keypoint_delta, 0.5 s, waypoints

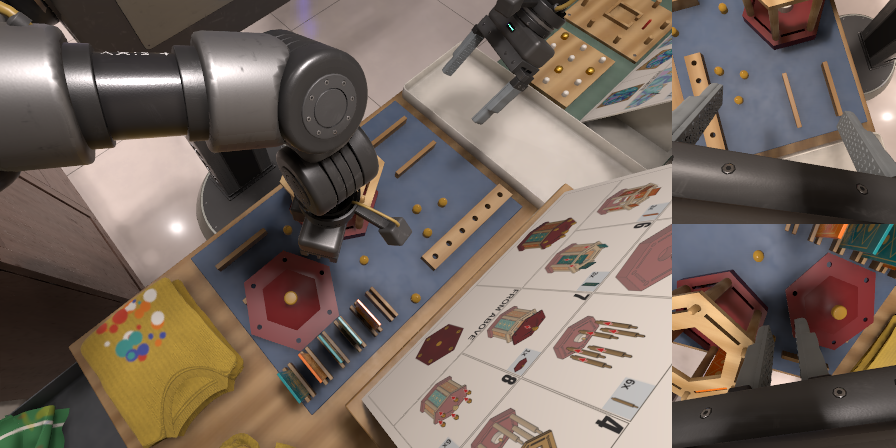R -13 499 173, -1 100 0, -25 0 -97, 22. L 210 473 420, -50 83 -24, -26 13 96, 110. Base. Camera 703, -1 93 36, 100 1 0

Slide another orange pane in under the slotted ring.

R546511414520499487480499512 L500500500 B500500500
